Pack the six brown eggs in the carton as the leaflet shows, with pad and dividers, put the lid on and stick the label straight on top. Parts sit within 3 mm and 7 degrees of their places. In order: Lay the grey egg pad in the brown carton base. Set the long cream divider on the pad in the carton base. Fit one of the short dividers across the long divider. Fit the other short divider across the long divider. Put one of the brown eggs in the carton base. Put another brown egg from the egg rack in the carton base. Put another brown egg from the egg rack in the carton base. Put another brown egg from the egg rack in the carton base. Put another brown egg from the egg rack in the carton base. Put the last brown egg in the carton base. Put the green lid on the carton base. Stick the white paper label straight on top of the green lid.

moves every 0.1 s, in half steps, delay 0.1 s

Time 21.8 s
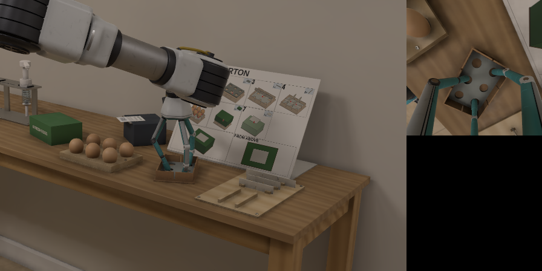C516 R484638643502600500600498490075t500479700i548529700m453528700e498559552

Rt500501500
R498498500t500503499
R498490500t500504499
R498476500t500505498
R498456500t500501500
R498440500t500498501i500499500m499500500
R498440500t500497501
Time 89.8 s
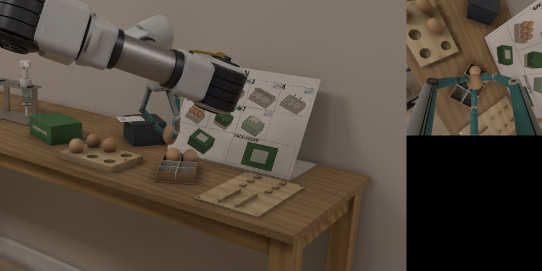C516 R483613642515594531599486494034t500478699i522512700m479512699e506558536

R553534482494522499500
R530540494496512499500
R514540501
R504528501
hold
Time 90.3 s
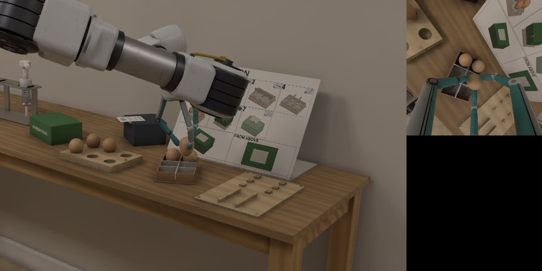C516 R491620640518595526598486485034t500478699i522513699m479512699e505560534

hold
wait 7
R498496500
R498494500
hold
Rm515494496
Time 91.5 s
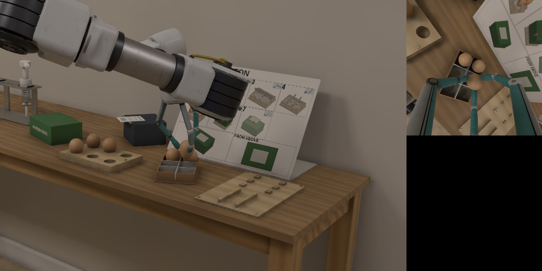C516 R491621640518595526598485485034t500478699i522513699m479512699e505560534

hold
hold
R500506498
R503516495500498500500
R504530493
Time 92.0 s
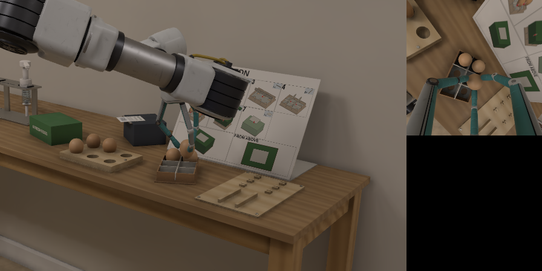C516 R491621640518595527598485485034t500479699i522513699m479513699e505560534

R503538495
R502540498
R502538500e497510493
R500530500
R498522500
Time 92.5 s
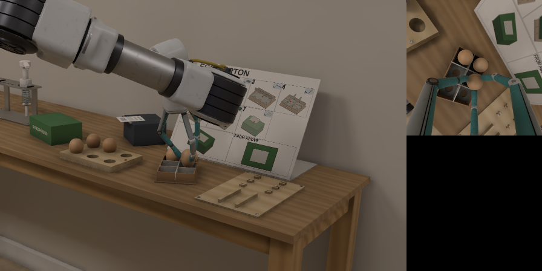C516 R492629639518595526598485486034t500479699i522513699m479513699e505563532

R498512500
hold
hold
hold
hold
Rt500506498i488494496m511495496
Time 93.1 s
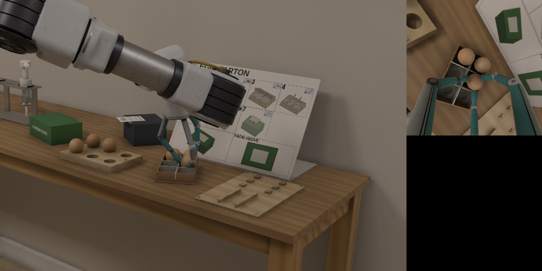C516 R492631639518595527598485486034t500479699i522513699m479513699e504563532

Rt500502499i496498499m504498499
Rt500499500i501500500m499500500
Rt500499500i501501500m499501500
Rt500498500i501501500m498501500
Rt500498500i502501500m498501500
Rt500496500i503502500m497502500
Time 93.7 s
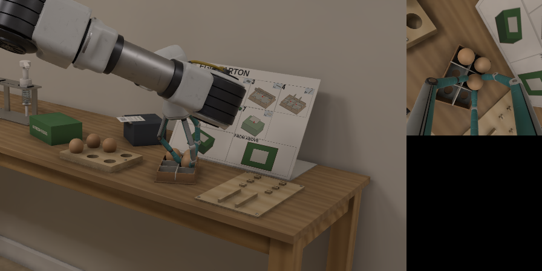C516 R492631639518595527598485486040t500476699i524514700m477514699e504564532

Rm496502500
Ri501500500m496502500
hold
Rm496502501
hold
Rm496502501
hold
Rm495502501
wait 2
R495486495
R494472491m494502501
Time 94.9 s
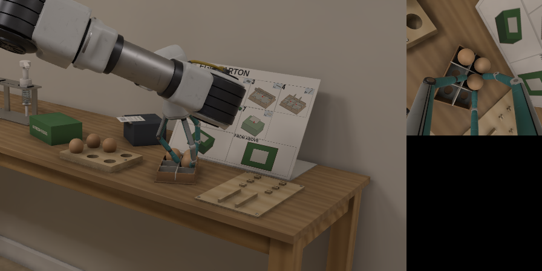C516 R492631639518595526598485486046t500473699i526515700m474516699e505563532

R490448488
R486428487t500498501m502499500
R473418490500496500500m504498500
R458418495502492500500
R425438507504482499500t500499500e500484520
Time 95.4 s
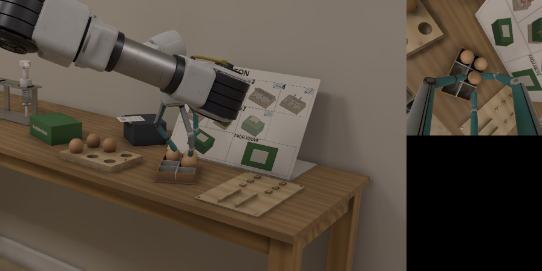C516 R489618638518595528598485487047t500471700i526515700m473516700e506560532

R391464514506476499500e492496529
R367486521506470499500
R356496525508466500500
R352500526508466500500
R350500526510466500500e467524552
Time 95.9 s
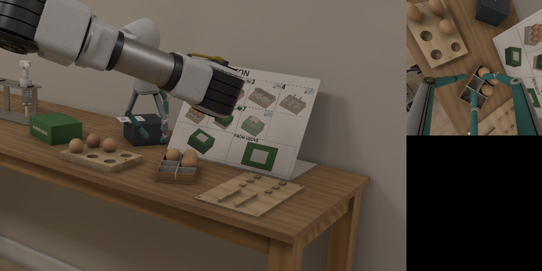C516 R468614641513593534599485503047t500470700i526515700m474515700e504560538

R350500526511466498500e464522556
R352500526511466498500e460522557
R350500526511466496500e455524558
R350502526513466497500e451524559
R352502526513466495500e447522560
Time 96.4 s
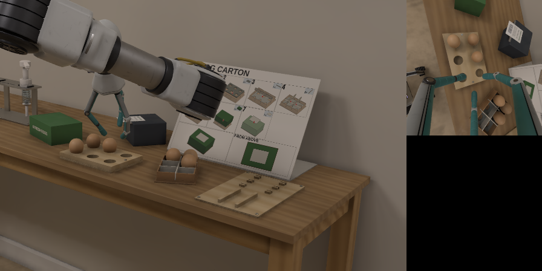C516 R436615648505590543595482526047t500470700i526515700m474515700e494566552

R356504525513468495500e445520558
R376508525511472496500
R401514524509478498500
R438522524506486499500
R467524520
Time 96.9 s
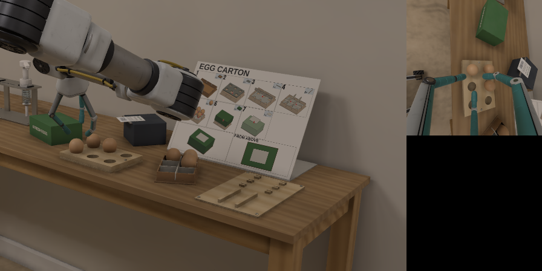C516 R413617654499587550588477541047t500470700i526515700m474515700e484570562

R485520513
hold
R498502502
hold
hold
hold
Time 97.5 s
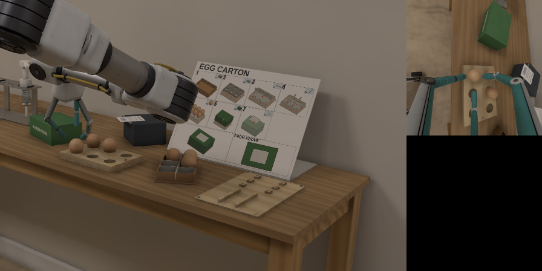C516 R411619656498586550588477542047t500470700i526515700m474515700e482571563

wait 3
R497506504
R496516507
R495528513500500498500
R494536519
R496540522e489510506
R496540522
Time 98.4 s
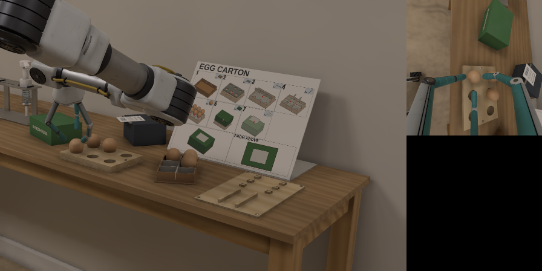C516 R411624658499586550588477542047t500470700i526515700m474515700e480573563

R498536520
R497528516500500500500
R498518510
hold
hold
